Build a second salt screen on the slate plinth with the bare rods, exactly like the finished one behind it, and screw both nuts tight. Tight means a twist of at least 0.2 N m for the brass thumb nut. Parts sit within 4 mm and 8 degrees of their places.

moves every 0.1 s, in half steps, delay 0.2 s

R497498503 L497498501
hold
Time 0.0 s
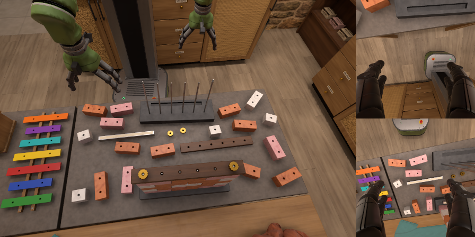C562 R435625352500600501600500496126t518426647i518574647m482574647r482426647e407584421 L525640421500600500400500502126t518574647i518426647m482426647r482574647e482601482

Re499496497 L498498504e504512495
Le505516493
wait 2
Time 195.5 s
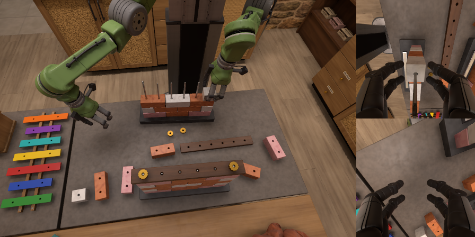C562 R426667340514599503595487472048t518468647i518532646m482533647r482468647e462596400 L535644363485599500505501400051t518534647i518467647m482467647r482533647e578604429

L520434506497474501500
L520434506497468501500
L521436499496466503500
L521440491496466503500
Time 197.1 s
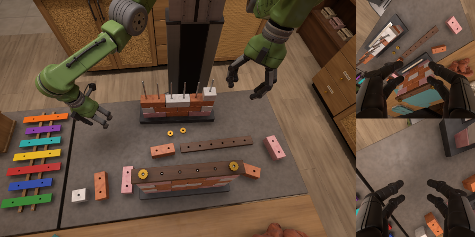C562 R426667340514599503595487472048t518468647i518532646m482533647r482468647e463596400 L553605334485597479585502448052t518534647i518466647m482466647r482533647e573586412

L524490441501466507500e498494447
L525494439502466505500e500494448
L524504441502466505500e500496453
L523514442502466505500
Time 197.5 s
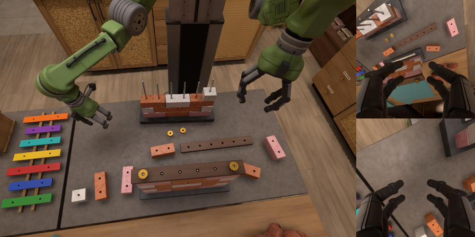C562 R426667340514599503595487472048t518468647i518532646m482533647r482468647e463596400 L558603321486596478595507471052t518534647i518466647m482466647r482533647e573584400

L521528448502466505500
L520538454502466505500
L518548462503466506500
L516554470503466506500
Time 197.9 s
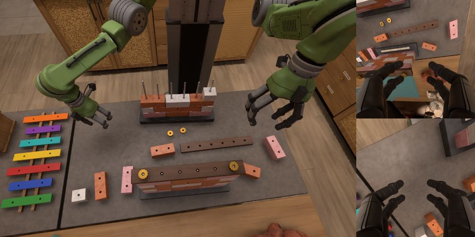C562 R426667340514599503595487472048t518468647i518532646m482533647r482468647e463596400 L562609309487597478599512496052t518534647i518466647m482466647r482534647e574584391

L514560478504466505500
L513562484504466505500
L507566490504466505500
L505566494507466504500
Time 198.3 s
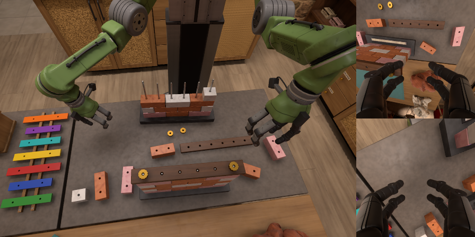C562 R426667340514599503595487472048t518468647i518532646m482533647r482468647e463596400 L565621303489597479596516522052t518534647i518466647m482466647r482534647e574588388

L505566496507466504500
L506566497507466504500
L505568498508466502500
L505566498508466502500
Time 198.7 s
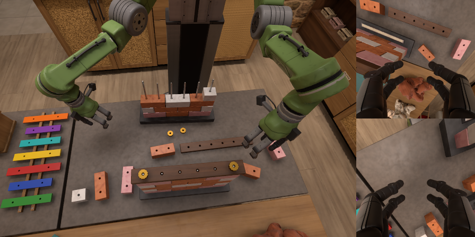C562 R426667340514599503595487472048t518468647i518532646m482533647r482468647e463596400 L566635301491598483587516547052t518534647i518466647m482466647r482533647e574592387

L505564498508466502500
L504564500508464502500
L503564499507464499500
L504562497507466499500
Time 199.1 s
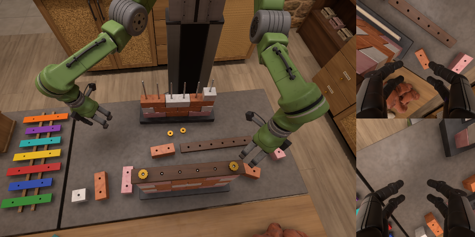C562 R426667340514599503595487472048t518468647i518532646m482533647r482468647e463596400 L567650301494599488571513569052t518534647i518466647m482466647r482533647e574594385

L505564498509466500500
L505566498510466498500
L505566498508466497500
L507560499508466497500
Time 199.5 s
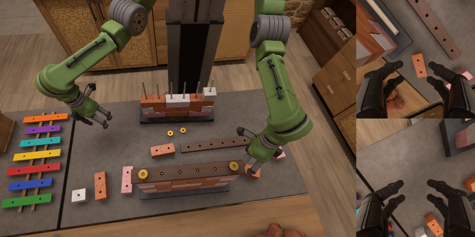C562 R426667340514599503595487472048t518468647i518532646m482533647r482468647e463596400 L568664300497600495551506586052t518534647i518466647m482466647r482534647e573595380

L504552500506474497500
L502538501504482497500
L501520503503490499500
hold
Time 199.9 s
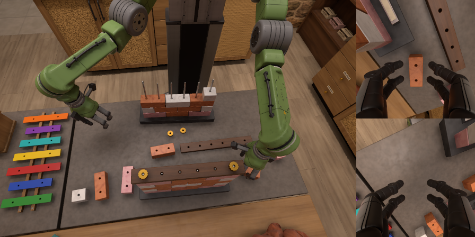C562 R426667340514599503595487472048t518468647i518532646m482533647r482468647e463596400 L569676299500600500533500594052t518534647i518466647m482466647r482534647e573594374

hold
hold
L502510501
L502520501498502499500
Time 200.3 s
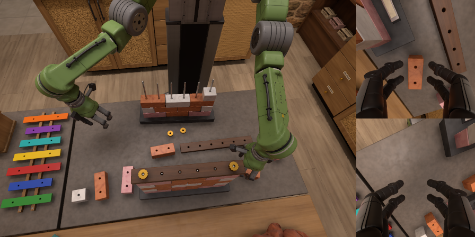C562 R426667340514599503595487472048t518468647i518532646m482533647r482468647e463596400 L569677300500600500532500595052t518534647i518466647m482466647r482534647e573594374

L504518502
L501510503
L501518503
L501530503
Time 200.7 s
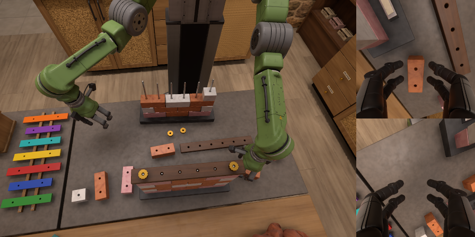C562 R426667340514599503595487472048t518468647i518532646m482533647r482468647e463596400 L569680299500600500533500594052t518534647i518466647m482466647r482534647e573595373

L502526501
L501516503
L501506503
L501502503
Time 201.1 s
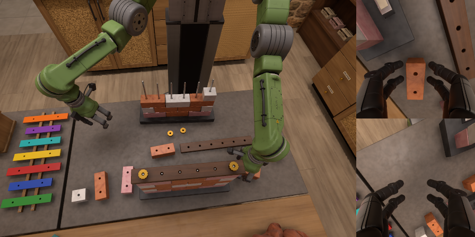C562 R426667340514599503595487472048t518468647i518532646m482533647r482468647e463596400 L569686299500600500533500594052t518534647i518466647m482466647r482534647e573595371

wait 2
Lt500497500i500503500m500503500r500497500
Lt500491500i500509500m500509500r500492500
Lt500488500i500513500m500512500r500488500
Lt500495499i500507499m500507499r500493499
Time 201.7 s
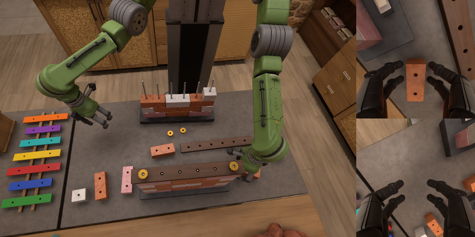C562 R426667340514599503595487472048t518468647i518532646m482533647r482468647e463596400 L569686299500600500533500594049t518532647i518467647m482468647r482532647e573595371

Lt500487496i500519494m500519494r500481494
Lt500476490i500534484m500533485r500467485
Lt500471487i500540479m500540480r500460480
L501488503
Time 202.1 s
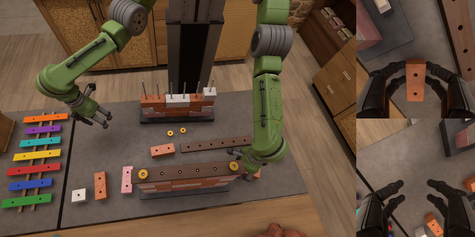C562 R426667340514599503595487472048t518468647i518532646m482533647r482468647e463596400 L569686299500600500533500594035t518525646i518475647m482475646r482526646e573595371

L501478503i500539480
L502464501t500473488
L502452501
L504442502
